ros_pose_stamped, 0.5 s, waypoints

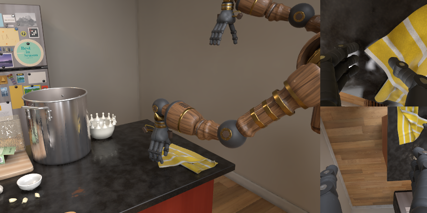R 666 15 1461, 0 0 -100, 0 100 0, 126, tips 0 -75 145, 23 74 147, 0 74 147, -23 74 147. L 634 423 965, 0 -1 -100, 40 -92 0, 52, tips 0 36 145, 23 -34 147, 0 -34 147, -23 -34 147. Camera -248 1031 1514, 79 -54 -28, -56 -83 0
right_pose: {position: {x: 0.6664, y: 0.0151, z: 1.4610}, orientation: {x: 0.000, y: -1.000, z: 0.000, w: 0.000}}
right_gripper: {position: 0.1261}
right_thumb: {thumb_x: 0.0000, thumb_y: -0.0753, thumb_z: 0.1451}
right_index: {index_x: 0.0230, index_y: 0.0736, index_z: 0.1467}
right_middle: {middle_x: 0.0000, middle_y: 0.0736, middle_z: 0.1467}
right_ring: {ring_x: -0.0230, ring_y: 0.0736, ring_z: 0.1467}
left_pose: {position: {x: 0.6344, y: 0.4232, z: 0.9647}, orientation: {x: 0.979, y: 0.204, z: -0.001, w: 0.003}}
left_gripper: {position: 0.0522}
left_thumb: {thumb_x: 0.0000, thumb_y: 0.0356, thumb_z: 0.1449}
left_index: {index_x: 0.0230, index_y: -0.0338, index_z: 0.1469}
left_middle: {middle_x: 0.0000, middle_y: -0.0343, middle_z: 0.1468}
left_ring: {ring_x: -0.0230, ring_y: -0.0340, ring_z: 0.1466}

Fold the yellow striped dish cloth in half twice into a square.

right_pose: {position: {x: 0.6649, y: 0.0140, z: 1.4614}, orientation: {x: 0.000, y: -1.000, z: 0.000, w: 0.000}}
left_pose: {position: {x: 0.6330, y: 0.4222, z: 0.9278}, orientation: {x: 0.979, y: 0.203, z: 0.000, w: 0.002}}
left_gripper: {position: 0.0518}
left_thumb: {thumb_x: 0.0000, thumb_y: 0.0361, thumb_z: 0.1450}
left_index: {index_x: 0.0230, index_y: -0.0337, index_z: 0.1470}
left_middle: {middle_x: 0.0000, middle_y: -0.0333, middle_z: 0.1469}
left_ring: {ring_x: -0.0230, ring_y: -0.0341, ring_z: 0.1467}
